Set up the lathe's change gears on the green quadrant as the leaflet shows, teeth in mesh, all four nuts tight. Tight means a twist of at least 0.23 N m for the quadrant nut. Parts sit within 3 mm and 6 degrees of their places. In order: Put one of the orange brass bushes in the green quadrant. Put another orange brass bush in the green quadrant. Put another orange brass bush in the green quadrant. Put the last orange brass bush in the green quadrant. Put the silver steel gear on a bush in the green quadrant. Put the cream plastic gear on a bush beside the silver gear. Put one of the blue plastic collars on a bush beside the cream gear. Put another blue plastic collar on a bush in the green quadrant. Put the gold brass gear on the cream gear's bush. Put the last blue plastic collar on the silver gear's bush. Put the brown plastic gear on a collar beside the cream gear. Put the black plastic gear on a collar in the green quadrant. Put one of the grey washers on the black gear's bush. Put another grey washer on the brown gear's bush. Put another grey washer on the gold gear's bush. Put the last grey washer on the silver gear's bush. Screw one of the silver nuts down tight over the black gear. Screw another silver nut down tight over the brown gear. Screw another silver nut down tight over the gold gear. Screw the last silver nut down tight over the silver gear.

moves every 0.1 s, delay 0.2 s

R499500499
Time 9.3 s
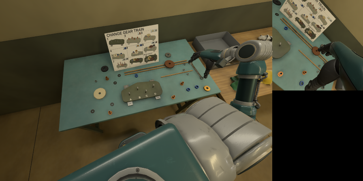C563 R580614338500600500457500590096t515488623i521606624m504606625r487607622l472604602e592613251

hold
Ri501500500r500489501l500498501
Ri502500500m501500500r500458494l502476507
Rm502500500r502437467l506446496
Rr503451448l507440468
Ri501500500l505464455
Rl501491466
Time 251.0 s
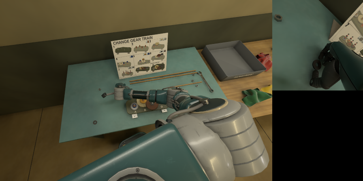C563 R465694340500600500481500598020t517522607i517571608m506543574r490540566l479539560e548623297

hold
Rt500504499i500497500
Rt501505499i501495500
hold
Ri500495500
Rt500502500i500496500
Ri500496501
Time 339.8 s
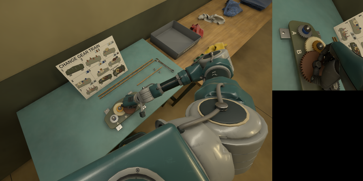C563 R486678304500600500400500507009t518530607i518564608m506543574r490540566l479539560e577584317

Rt501510495i502490495m500500498r500500499l500500499
Rt502521487i504481487m500500497r500500497l501500497
R499500499500504500500t504528481i506475481m500500497
R499499498500511500500m500500497r500500497l501501497
R499499499500517500500t504530479i506474480m500500497r500500497l501501497
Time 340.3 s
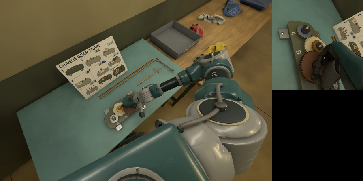C563 R486678304501600500400501509005t518532606i518560607m507543572r490540564l479539558e577585317

R499500499500519500500m500500497r500500497
R499500499500520500500i506473479m500500497r500500497l500500498e506514487
R499500500501520500500m500500497r500500497l500500498
R500500500501520500500
R500500500500520500500t508528478m500500497r500501498l500501498
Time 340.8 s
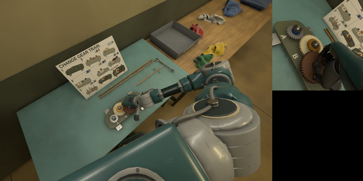C563 R486678304501600499406501535004t515533607i519561608m507544568r490540560l479540554e580592311

R499500500500520500500
R499500499500520500500
R500500499500520499500m500501499r499501499l500501499e495513492
R499500499500520499500
R499500499500517499500
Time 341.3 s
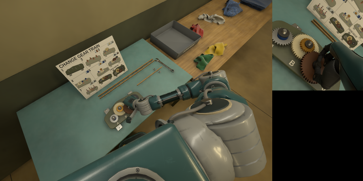C563 R486678304500600500424500565003t515533607i519560608m507544564r491541557l479541552e580599305

R500500499500512500500r500502499
R500500499500508500500
R500500499500507500500
R500500500500507499500
R500500500500507499500
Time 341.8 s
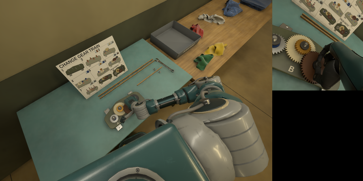C563 R486678304500600500444500583004t514534607i519561608m507545563r490543556l478542551e578605302

R500500500500508499500
R500501500500508500500
R500501500500507500500
R500501500500507500500t510529477
R500501500500508499500e495504500
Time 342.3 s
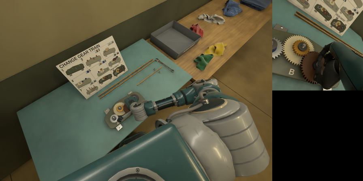C563 R486678304500600499453500588004t513534607i519561608m507545563r490543556l478542551e576608300

R499500499500498500500
hold
hold
hold
hold
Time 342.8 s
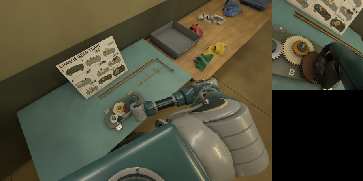C563 R486678304499600500454500589004t513534607i519561608m507545563r490543556l478542551e576608300

R500500500500506500500
R501500500500511500500
R501500500500514499500t511529477i506473479
R502500500500513499500
R502500500500509500500
hold
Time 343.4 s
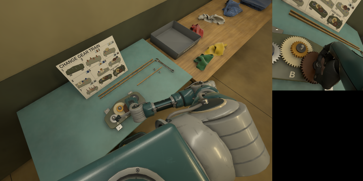C563 R486678304499600500464500593004t513534607i519561608m507545563r490543556l478542551e574610299

hold
R500500499500500500500t513529476
hold
hold
hold
